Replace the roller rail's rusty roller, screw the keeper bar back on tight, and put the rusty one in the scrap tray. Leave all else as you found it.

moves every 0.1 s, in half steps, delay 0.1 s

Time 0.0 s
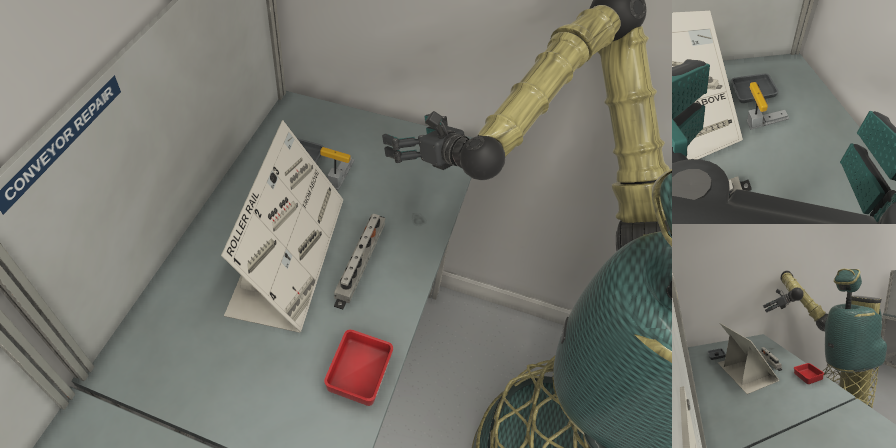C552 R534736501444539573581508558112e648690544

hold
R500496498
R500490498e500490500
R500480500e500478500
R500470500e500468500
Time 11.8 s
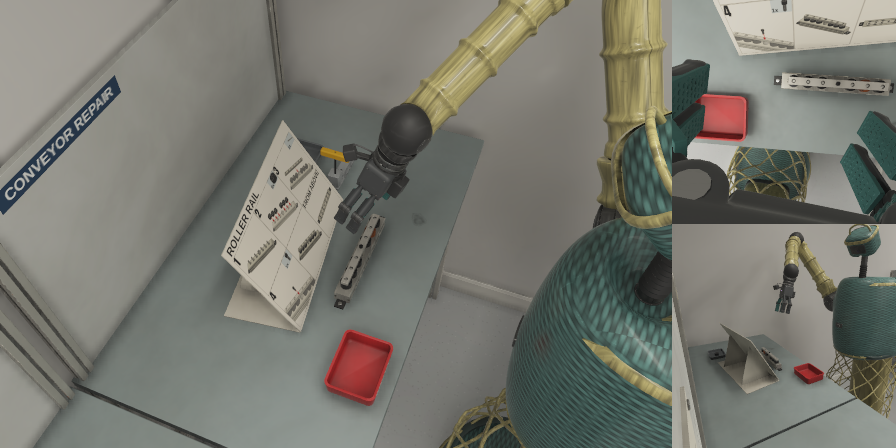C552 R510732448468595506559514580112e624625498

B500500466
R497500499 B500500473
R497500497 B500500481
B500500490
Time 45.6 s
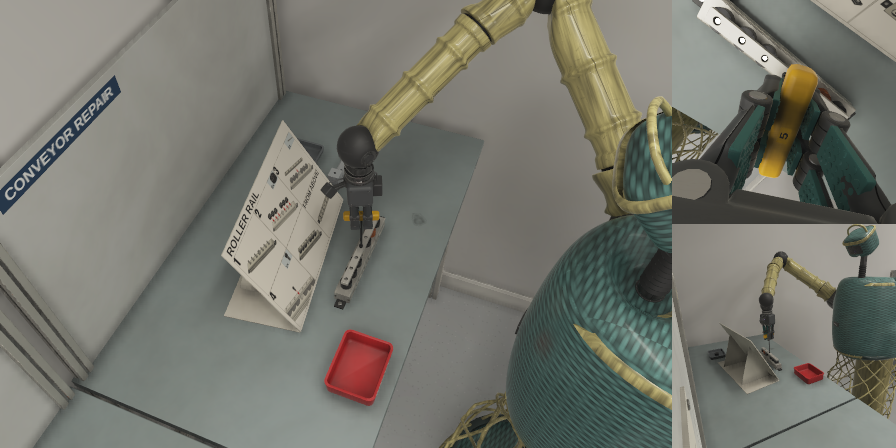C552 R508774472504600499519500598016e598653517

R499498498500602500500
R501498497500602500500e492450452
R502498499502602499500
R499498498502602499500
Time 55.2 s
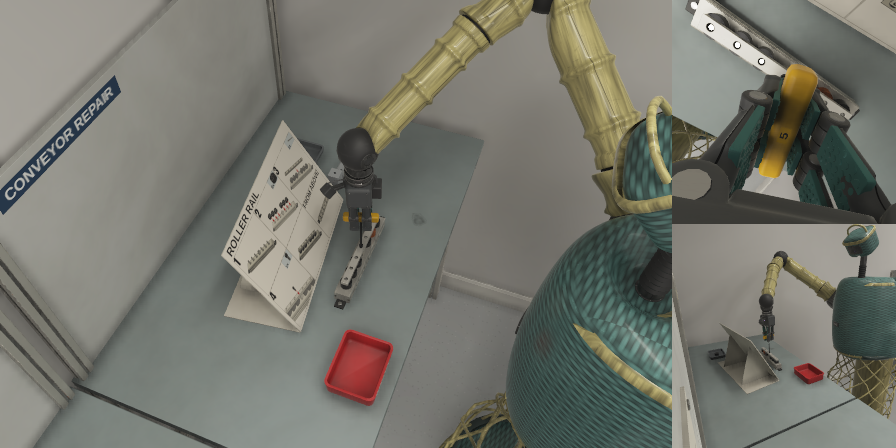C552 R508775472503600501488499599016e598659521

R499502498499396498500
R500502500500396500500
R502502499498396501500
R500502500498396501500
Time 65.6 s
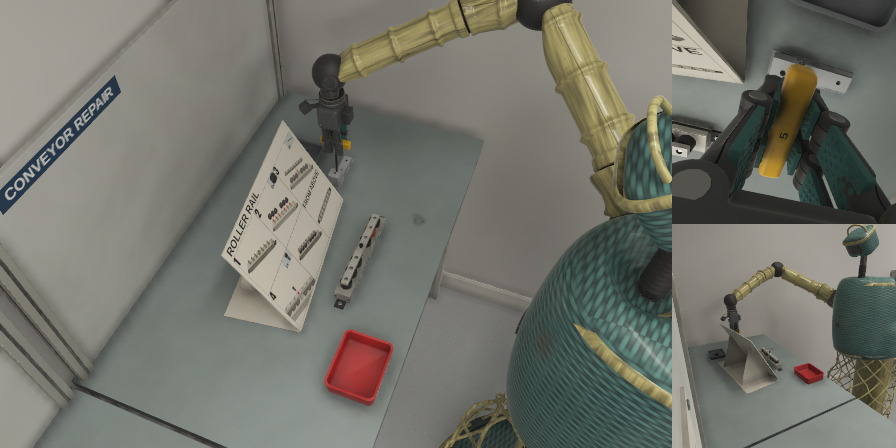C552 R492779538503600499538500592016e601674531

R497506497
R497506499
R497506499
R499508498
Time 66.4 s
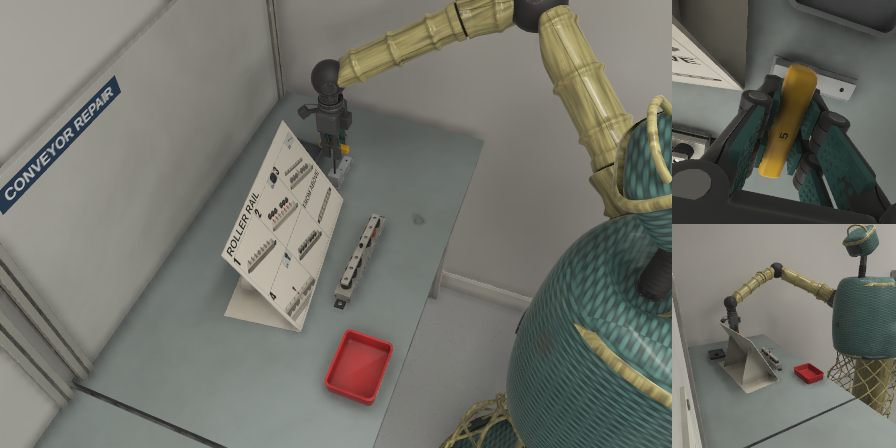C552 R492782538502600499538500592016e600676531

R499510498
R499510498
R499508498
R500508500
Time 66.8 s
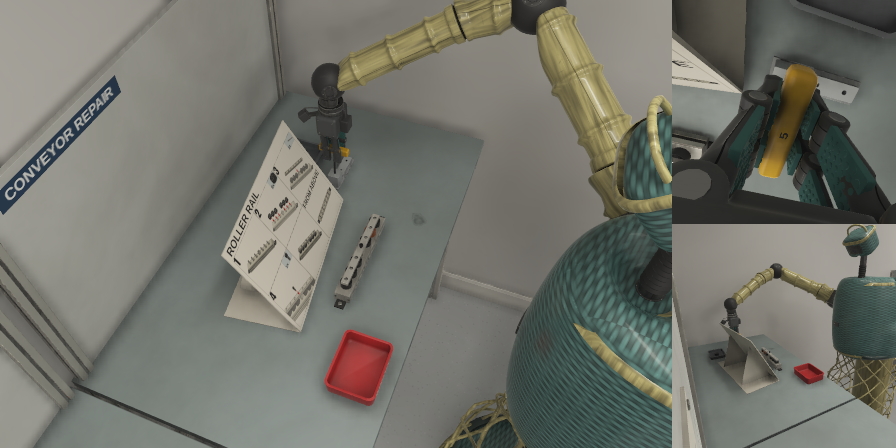C552 R492785538502600499538500592016e599677532

R500510500
R501510497
R501510497
R499510498
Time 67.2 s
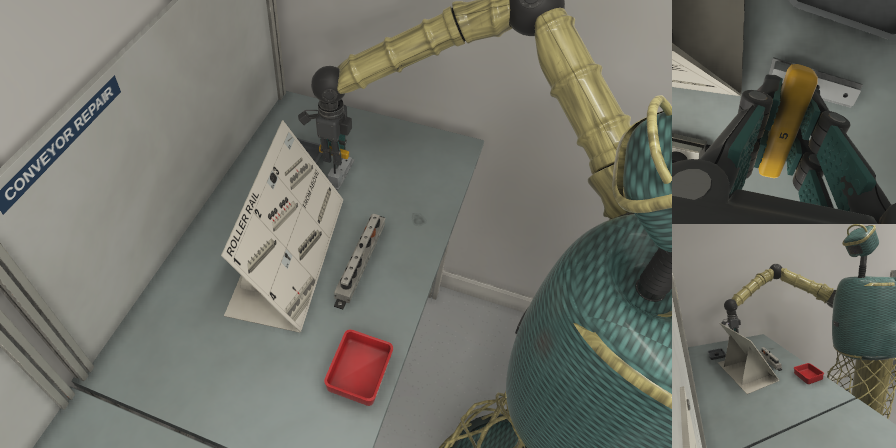C552 R492787538502600499538500592016e598678532

R500510500
R500510500
R499508498
hold
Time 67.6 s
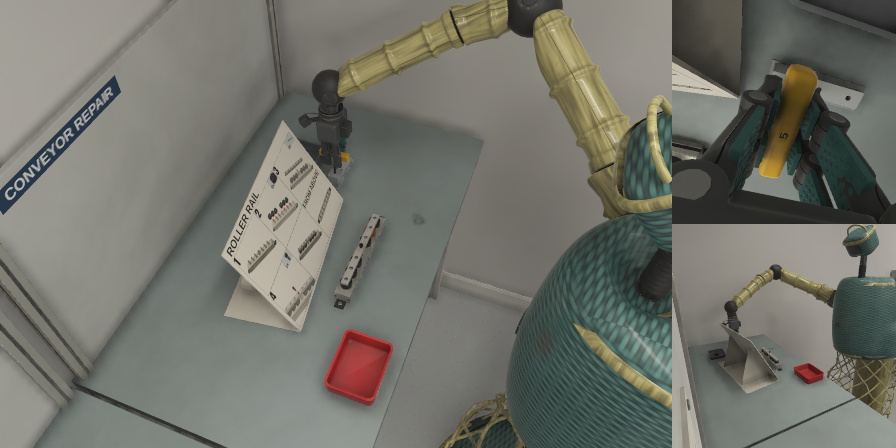C552 R492789538502600499538500592016e598679532

hold
R500500500
hold
hold
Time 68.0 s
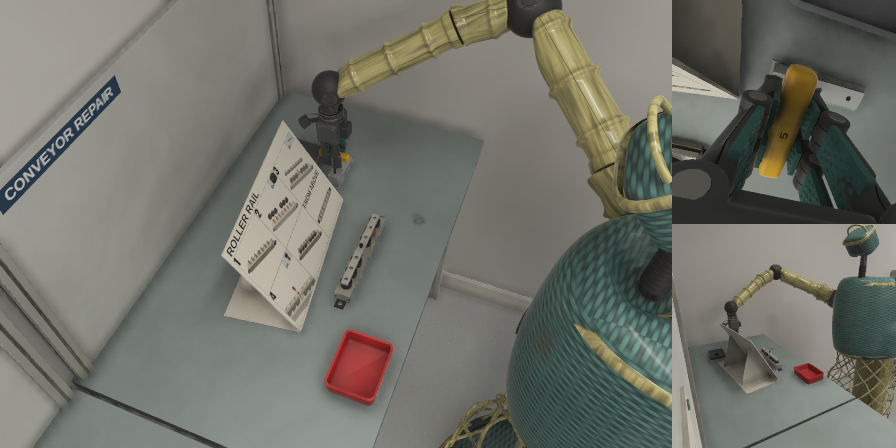C552 R492789538502600500538499592016e598679532

hold
hold
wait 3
R499500498500500500530
hold
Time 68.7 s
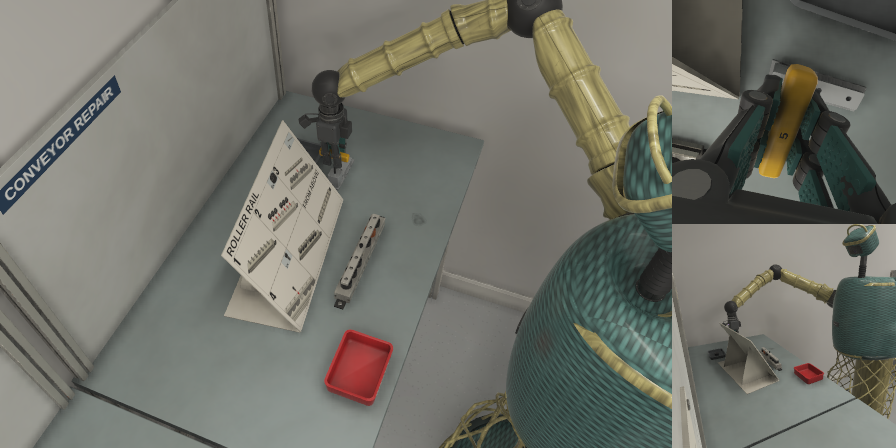C552 R492789538502600499538500592016e598679532

hold
R500498500
R500494500
R500476500
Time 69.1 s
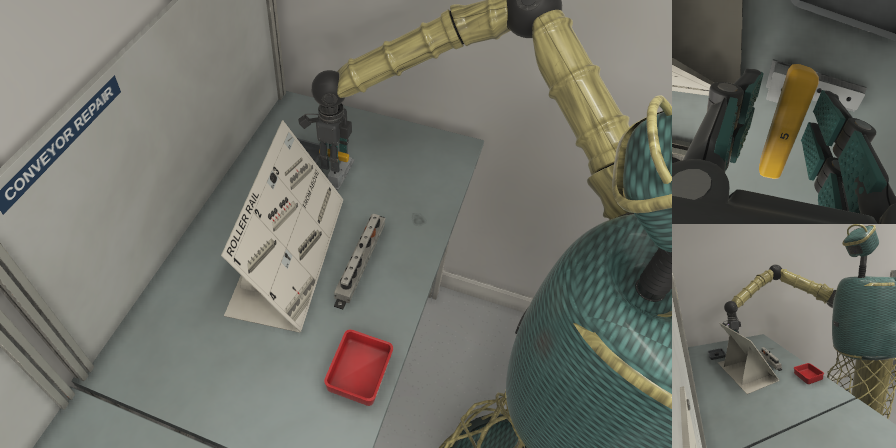C552 R492790538502600499538500592046e598679532

R501458497
R502444493501498502500
R502438484504490505510
R508440460516472513500
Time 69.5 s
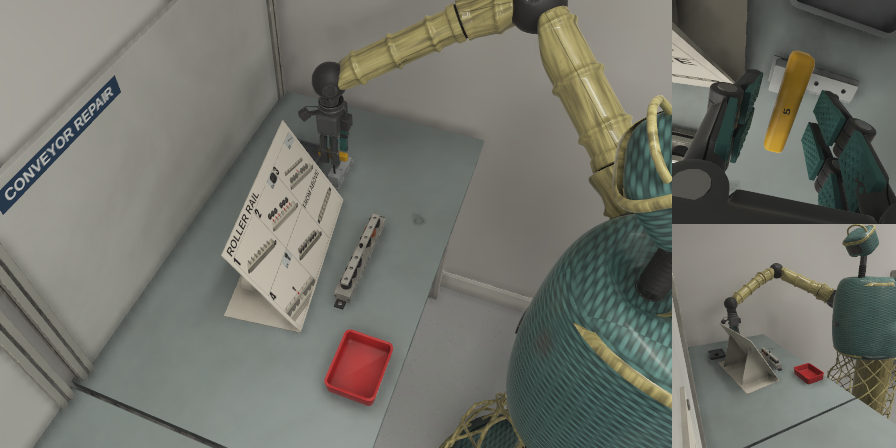C552 R492780537501600500536500593046e602673531

R513446433526454522514
R519450411530440527500
R521458400529432525500
R523478393525428516500
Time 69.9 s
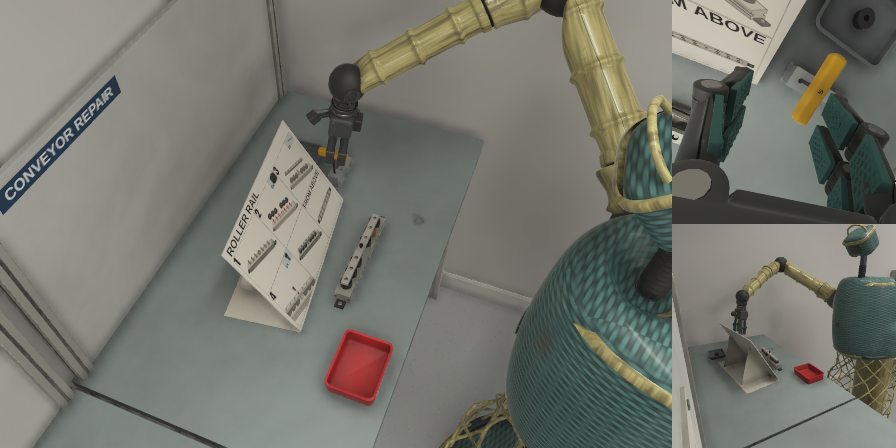C552 R496768521481597516501484599060e616661528

R522498391520426503500
R523516393513428491500
R524532394508430482500
R523550399498434473500
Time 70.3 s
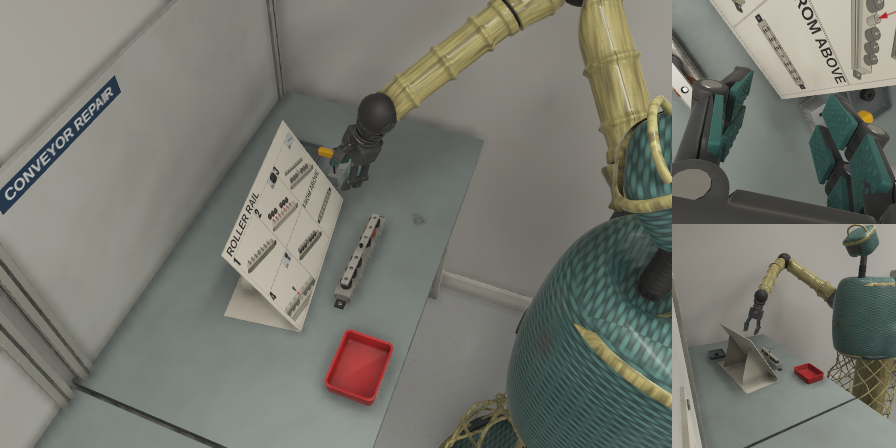C552 R501769498471594516449471581060e615658526

R522562408493438466500
R520564419491444465500
R518556429490454468500
R512542448493466475500
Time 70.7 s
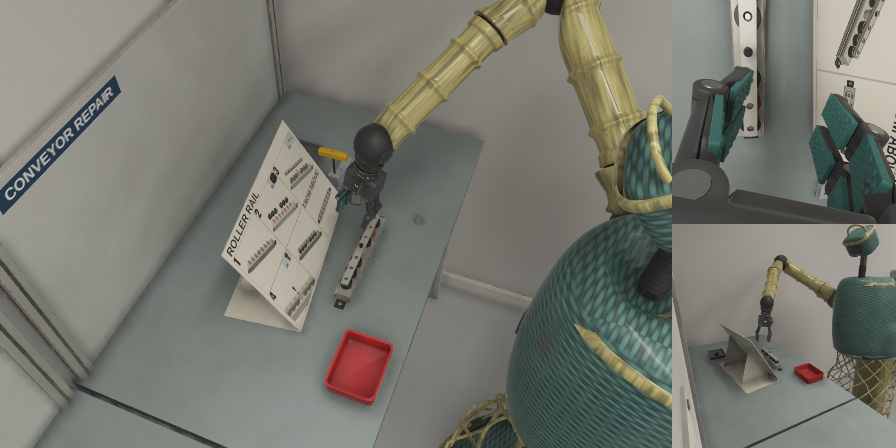C552 R506780480487599505416486553060e605663526

R507528467496478484500
R504514483497490493500
hold
hold
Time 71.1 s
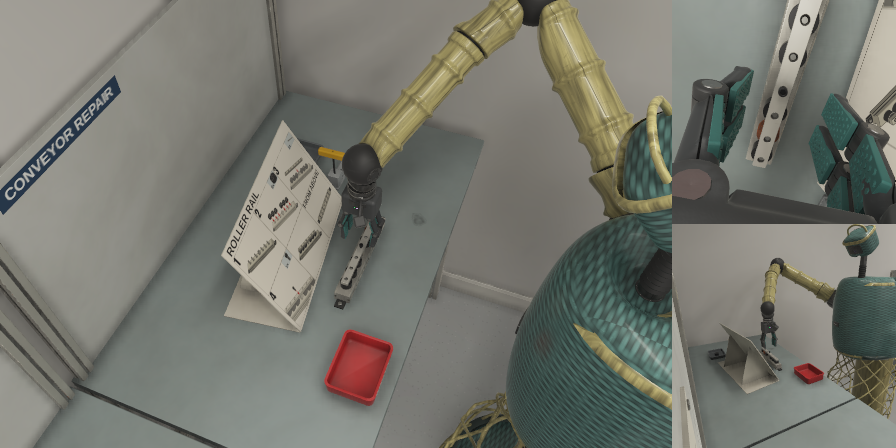C552 R508787472500600500407500537060e596668526

hold
R500522500499500498476
R499542498
R499546498500502500500
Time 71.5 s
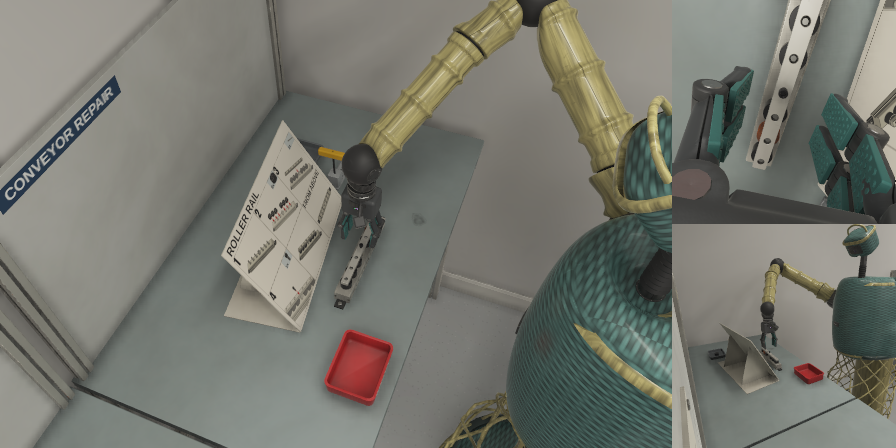C552 R508790472501600500407500537057e594670526

R501538497
R502532499
R502526499
R499514498
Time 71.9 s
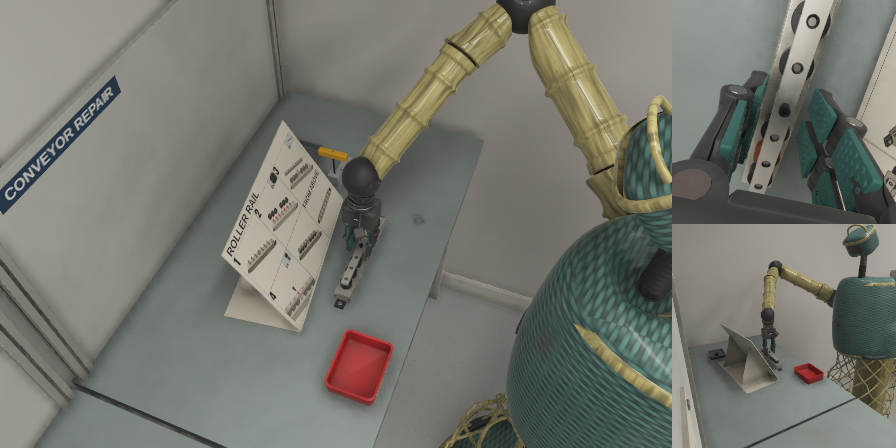C552 R508798472500600500407500538036e591673526

R499504498
hold
R500498500500500500464
hold
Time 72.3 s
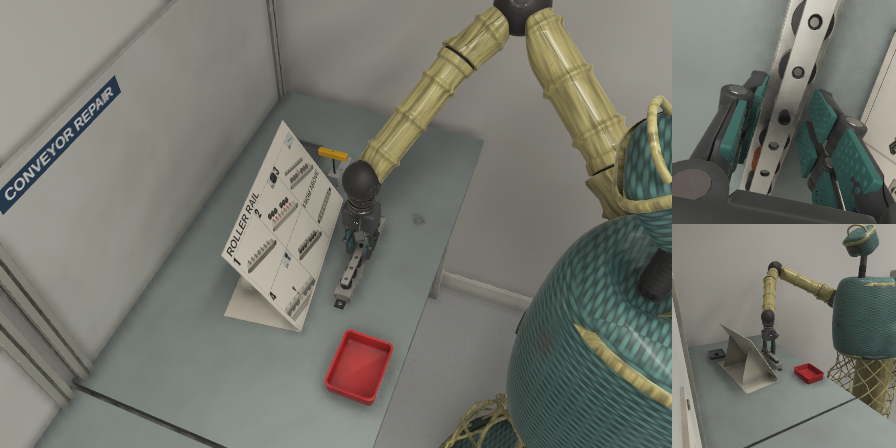C552 R508800472500600500407500538036e590674526

R500500500
hold
hold
hold
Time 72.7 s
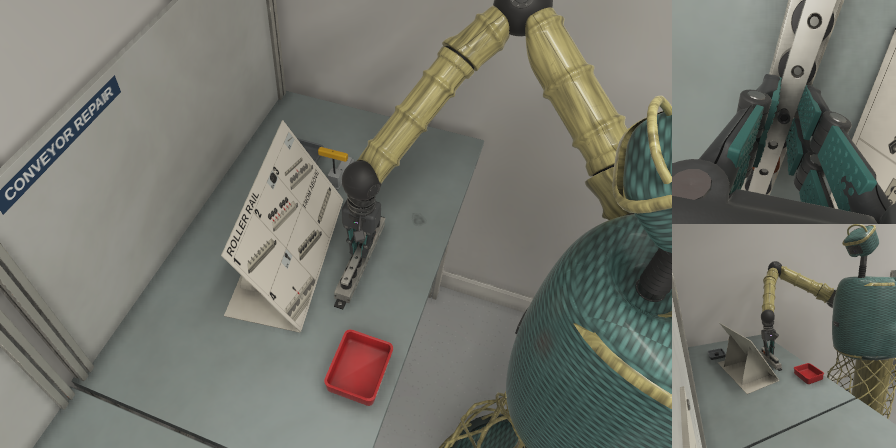C552 R508799472500600500407500538017e590674526

R500496500
R500490500
R499488498
R501486497
R507484495
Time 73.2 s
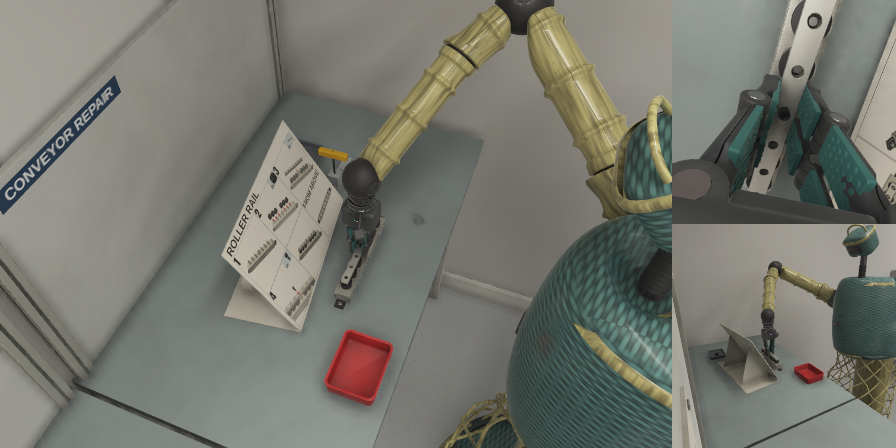C552 R508797472500600500407500538017e591673526

R513484495
R524490489
R529496487
R518498491
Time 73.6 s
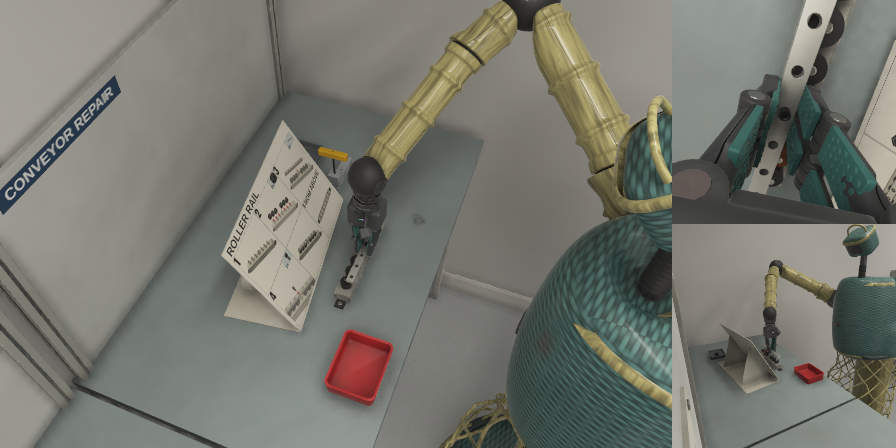C552 R513795470500600500407500538017e594670526

hold
R500500500
hold
hold
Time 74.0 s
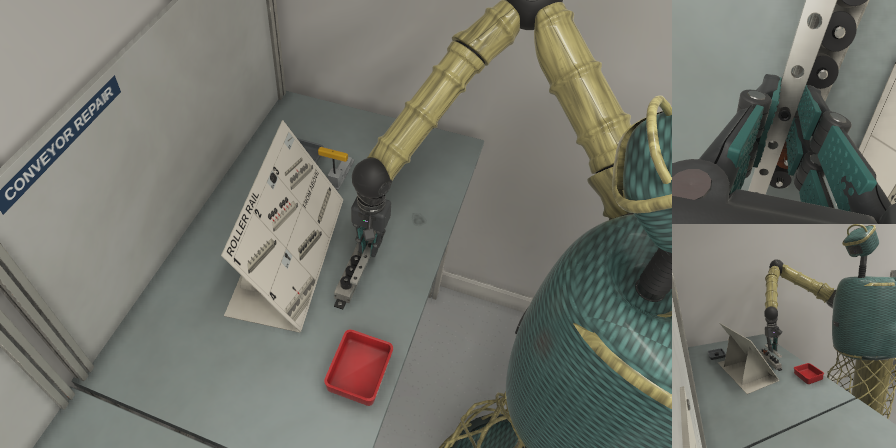C552 R514795470500600500407500538017e595670527

R520500490
R542506482
R552524478
R548544479
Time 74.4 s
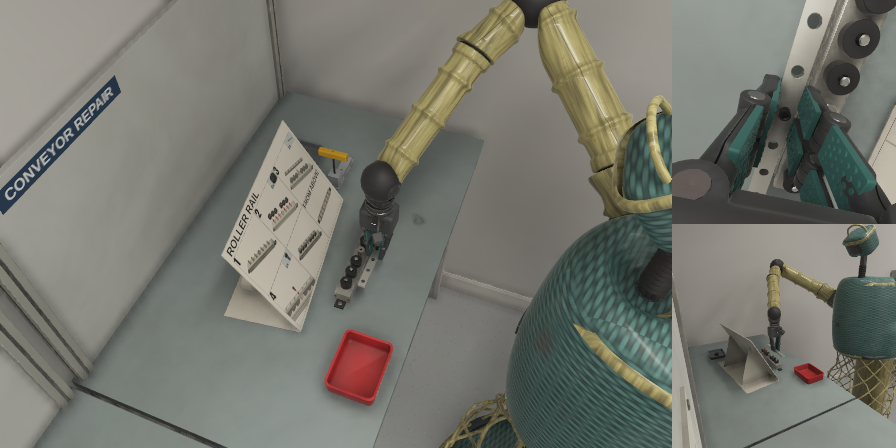C552 R521798467500600500407500538017e597670527

R529554487
R509552496
R502536499
R500522500
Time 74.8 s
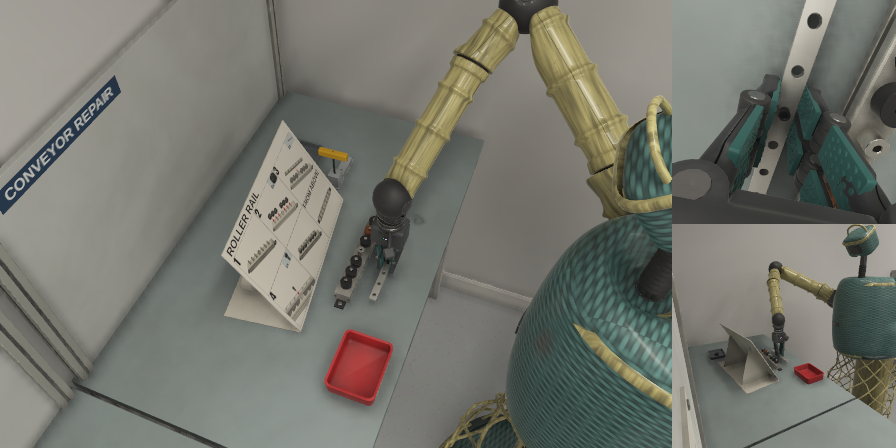C552 R525809465501600500407501538017e592674528

R500516500
R499516498
hold
hold
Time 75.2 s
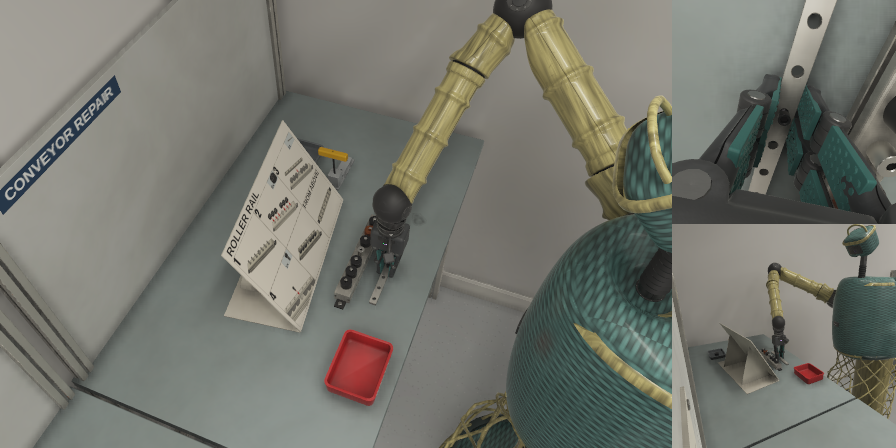C552 R525812465500600500407500538018e591676528

hold
R500502500500500500522
hold
hold
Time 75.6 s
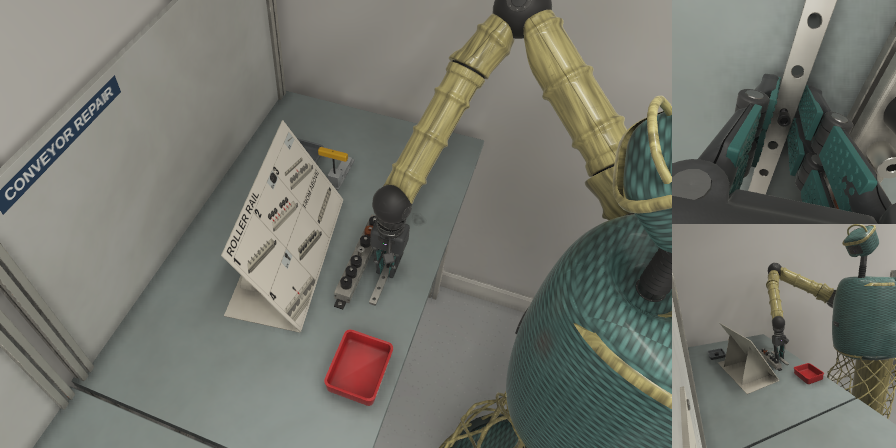C552 R525812465500600500407500538038e591676528

hold
R502496499
R500480500
R500460500
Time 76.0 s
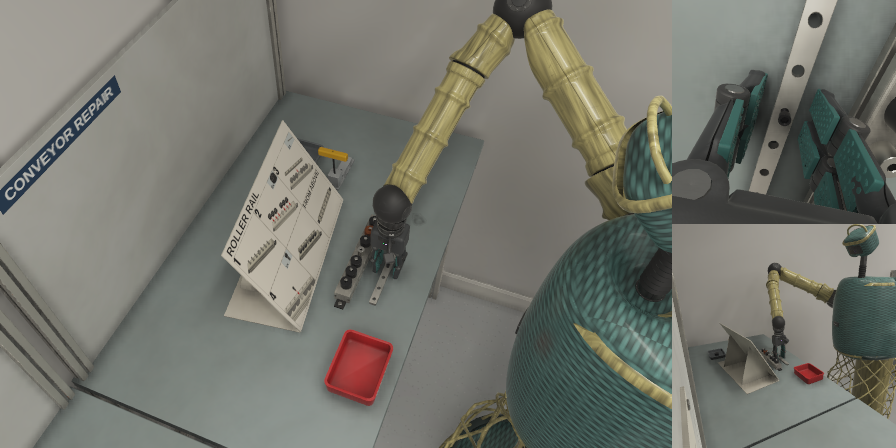C552 R525810465500600500407500538040e592675528

R501448502
R501442508496500501505
R506436528491500504500
R508434548485500506506
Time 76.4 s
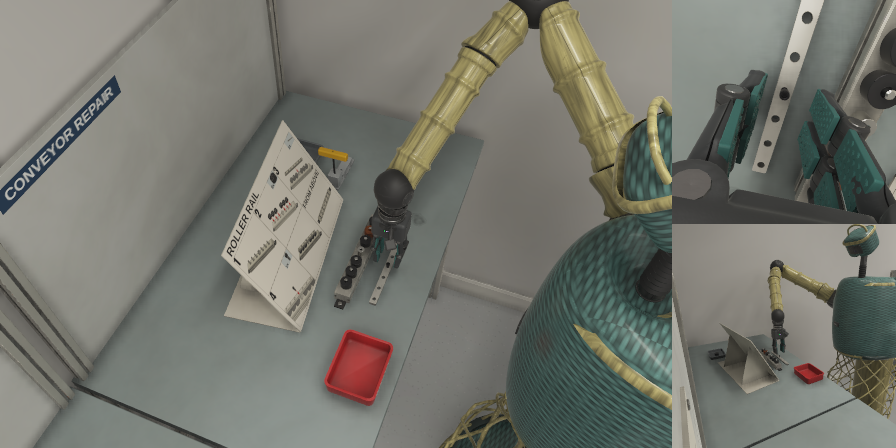C552 R525799467499600498407500538043e598671528

R497440565476500509500
R480454572470500511500
R458486559472500511500
R445516540476500509500
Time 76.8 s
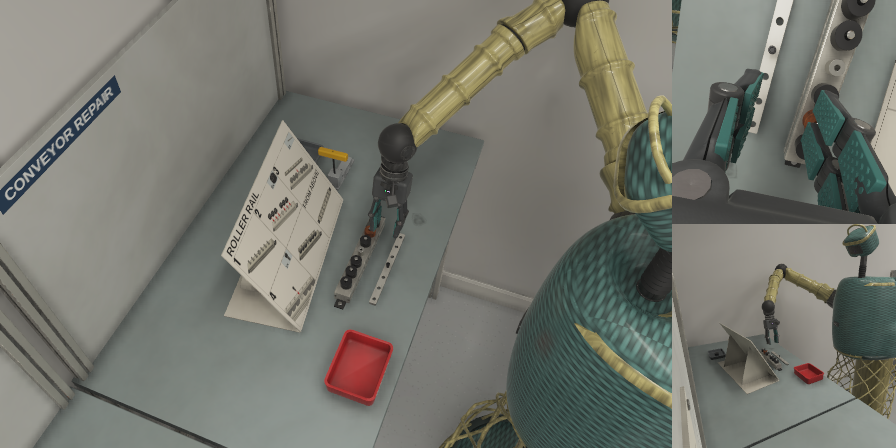C552 R521788482491597477407500537046e625681540

R448524522483500506500
R466518511490500506500
R485510506
hold
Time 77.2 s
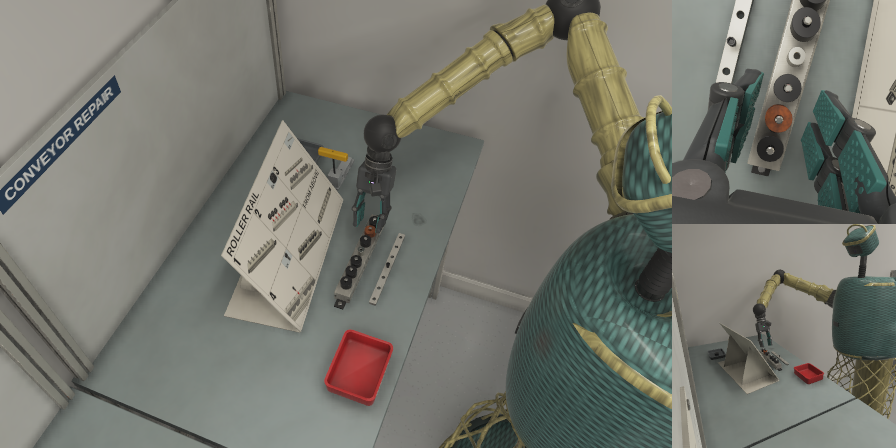C552 R514792486488594468407500537046e623689543

hold
hold
hold
hold
R499514498
